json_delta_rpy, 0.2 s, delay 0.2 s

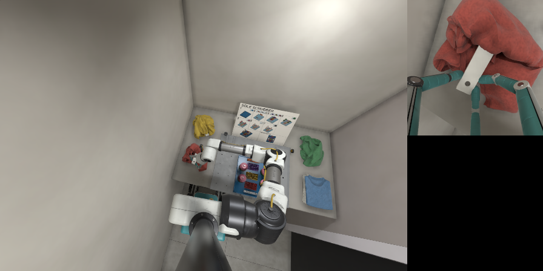R 330 117 835, 5 33 -94, -20 -92 -33, 23, tips 0 -30 202, 10 6 201, -10 7 200. Base. Camera 33 4 2031, 40 7 -92, 16 -99 0

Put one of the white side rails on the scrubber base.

{"arm": {"position": {"x": -5.4, "y": 0.4, "z": 8.2}, "rotation": {"roll": -1.4, "pitch": 2.3, "yaw": -0.1}, "grip": 0.04}}
